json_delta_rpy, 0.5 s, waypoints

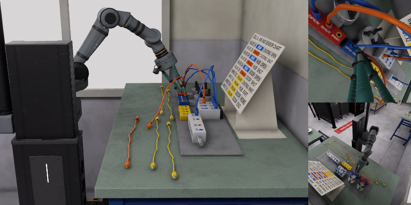R 306 -571 942, -3 -49 -87, -1 -87 49, 18. Base. Camera -1540 -414 1444, 96 -1 -29, -1 -100 -1

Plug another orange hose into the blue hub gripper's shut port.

{"arm": {"position": {"x": 0.0, "y": -0.4, "z": -11.5}, "grip": 0.00}, "base": {"forward": 0.1, "left": 0.0, "turn_left": 0.0}}
